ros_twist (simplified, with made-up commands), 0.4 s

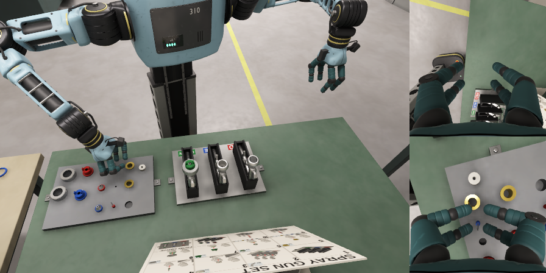R 306 -315 25, 17 33 -93, 89 -46 0, 16, tips 19 -16 109, 19 16 109, -19 16 109, -19 -16 109. L 381 400 216, 9 -1 -100, 99 -9 9, 49, tips 19 33 131, 19 -33 131, -19 -33 131, -19 33 131. Base. Camera 830 -237 715, -59 26 -77, 40 92 1

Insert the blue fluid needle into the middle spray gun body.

right_twist: {linear: {x: 0.000, y: 0.000, z: -0.004}, angular: {x: 0.00, y: 0.00, z: 0.00}}
right_gripper: {position: 0.016}
right_thumb: {thumb_x: 0.000, thumb_y: 0.000, thumb_z: 0.000}
right_index: {index_x: 0.000, index_y: 0.000, index_z: 0.000}
right_middle: {middle_x: 0.000, middle_y: 0.000, middle_z: 0.000}
right_ring: {ring_x: 0.000, ring_y: 0.000, ring_z: 0.000}
left_twist: {linear: {x: 0.000, y: 0.000, z: 0.000}, angular: {x: 0.00, y: 0.00, z: 0.00}}
left_gripper: {position: 0.049}
left_thumb: {thumb_x: 0.000, thumb_y: 0.000, thumb_z: 0.000}
left_index: {index_x: 0.000, index_y: 0.000, index_z: 0.000}
left_middle: {middle_x: 0.000, middle_y: 0.000, middle_z: 0.000}
left_ring: {ring_x: 0.000, ring_y: 0.000, ring_z: 0.000}
cmd_vel: {linear: {x: 0.000, y: 0.000}, angular: {z: 0.000}}
